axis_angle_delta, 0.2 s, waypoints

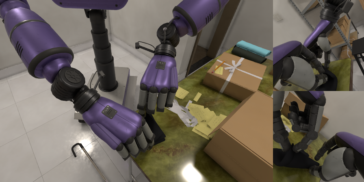R 868 366 792, 9 30 -95, 42 86 31, 7, tips 37 67 219, 37 124 220, 10 76 130, -17 70 116, -38 68 105. L 746 397 839, 34 -6 -94, -92 17 -34, 0, tips 38 -70 217, 38 -99 215, 11 -76 130, -17 -70 115, -38 -68 104. Camera 1140 381 1355, -71 -5 -71, -9 100 1

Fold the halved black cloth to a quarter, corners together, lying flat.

right position: 0.0 0.0 0.0; gripper: 0.3; thumb: 0.0 0.0 0.0; index: 0.1 -0.8 0.1; middle: 0.0 0.0 0.0; ring: 0.0 0.0 0.0; little: -0.1 -0.1 0.0
left position: -0.1 0.0 -0.1; thumb: 0.1 -1.1 -0.3; index: -0.1 1.0 -0.4; middle: 0.1 0.0 0.1; ring: 0.0 0.0 0.0; little: 0.0 0.0 0.0
